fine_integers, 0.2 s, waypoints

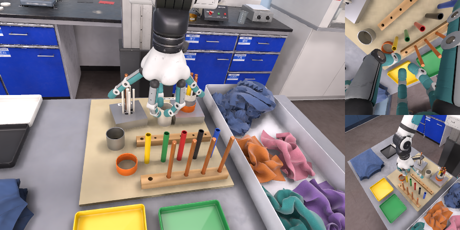R 589 -60 227, -1 0 -100, 100 0 -1, 22, tips 0 -19 146, 109 -35 133, 11 15 146, -11 15 146, -113 -37 129. Camera 995 -156 548, -74 23 -63, 21 97 11
58851,-6050,22685,-22193,-22171,59,2158,0,-1858,14616,10917,-3544,13255,1121,1540,14599,-1134,1492,14648,-11262,-3657,12907

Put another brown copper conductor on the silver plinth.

64182,-4314,22042,-22197,-22209,-157,2194,0,-1793,14640,11374,-3671,12807,1196,1594,14604,-1154,1504,14659,-11217,-3675,12954
